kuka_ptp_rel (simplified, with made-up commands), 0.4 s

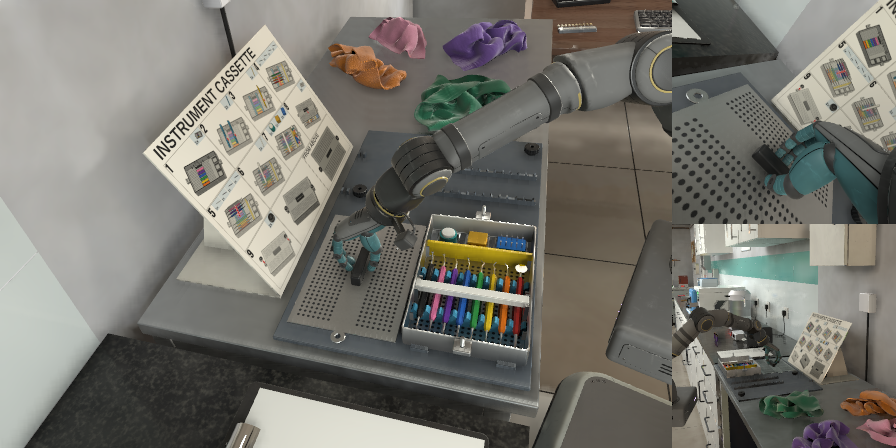R joints -8 40 40 78 -52 44 47, 540 311 27, -5 -2 -100, 96 29 -5, 22, tips 13 21 105, 18 57 105, 4 57 105. Torso joints 481. Base. Camera 189 779 642, 48 -57 -67, -82 -56 -11

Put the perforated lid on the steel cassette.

PTP_REL {A1 -0.01, A2 0.16, A3 -0.06, A4 -0.15, A5 -0.02, A6 -0.04, A7 -0.08}
GRIP(14.2)
SET_thumb({thumb_x -0.2, thumb_y 5.3, thumb_z 0.7})
SET_index({index_x 0.0, index_y -4.2, index_z 0.0})
SET_middle({middle_x 0.0, middle_y -3.9, middle_z 0.0})
